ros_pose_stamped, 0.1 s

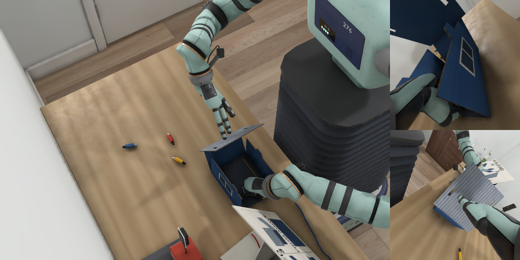R 419 -82 890, -1 -10 -99, 10 99 -10, 25, tips 46 87 62, 22 121 81, 4 130 85. L 420 140 759, 0 -1 -100, -62 79 0, 0, tips 13 -35 89, 16 -41 91, 5 -38 52. Base. Camera 789 635 2042, -22 -50 -84, -88 48 -6
right_pose: {position: {x: 0.4191, y: -0.0818, z: 0.8902}, orientation: {x: -0.050, y: -0.997, z: 0.051, w: 0.005}}
right_gripper: {position: 0.0254}
right_thumb: {thumb_x: 0.0464, thumb_y: 0.0873, thumb_z: 0.0622}
right_index: {index_x: 0.0222, index_y: 0.1207, index_z: 0.0813}
right_middle: {middle_x: 0.0039, middle_y: 0.1299, middle_z: 0.0847}
left_pose: {position: {x: 0.4204, y: 0.1399, z: 0.7586}, orientation: {x: 0.325, y: -0.946, z: 0.004, w: 0.004}}
left_gripper: {position: 0.0000}
left_thumb: {thumb_x: 0.0131, thumb_y: -0.0351, thumb_z: 0.0893}
left_index: {index_x: 0.0164, index_y: -0.0413, index_z: 0.0907}
left_middle: {middle_x: 0.0054, middle_y: -0.0376, middle_z: 0.0523}
base: {forward: 0.0000, left: 0.0000, turn_left: 0.000}

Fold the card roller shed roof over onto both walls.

right_pose: {position: {x: 0.4189, y: -0.0668, z: 0.8928}, orientation: {x: -0.050, y: -0.997, z: 0.065, w: 0.007}}
right_gripper: {position: 0.0251}
right_thumb: {thumb_x: 0.0458, thumb_y: 0.0880, thumb_z: 0.0623}
right_middle: {middle_x: 0.0029, middle_y: 0.1299, middle_z: 0.0848}
left_pose: {position: {x: 0.4199, y: 0.1407, z: 0.7521}, orientation: {x: 0.326, y: -0.946, z: 0.000, w: 0.004}}
left_thumb: {thumb_x: 0.0187, thumb_y: -0.0552, thumb_z: 0.0738}
left_index: {index_x: 0.0212, index_y: -0.0228, index_z: 0.0736}
left_middle: {middle_x: 0.0054, middle_y: -0.0377, middle_z: 0.0531}
